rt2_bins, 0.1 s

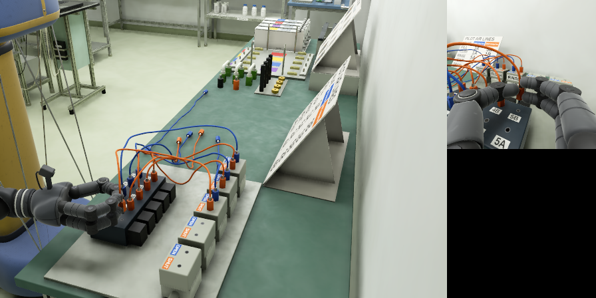R 805 -631 108, 95 30 0, 30 -95 2, 2, tips 0 -16 159, 15 6 161, -15 12 161. Camera 1176 -1233 622, -22 84 -49, 97 26 2

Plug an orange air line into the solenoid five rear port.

0 126 128 125 126 127 128 255 128 128 128 128 128 128 128 128 128
